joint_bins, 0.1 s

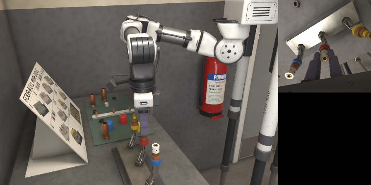R joints 12 102 -88 113 -78 87 97, 557 322 157, 0 0 -100, 7 -100 0, 17. Torso joints 659. Base. Camera 534 868 494, 5 -92 -38, -100 -5 -3

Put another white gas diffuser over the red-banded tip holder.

128 128 128 128 128 128 128 68 128 128 128 128
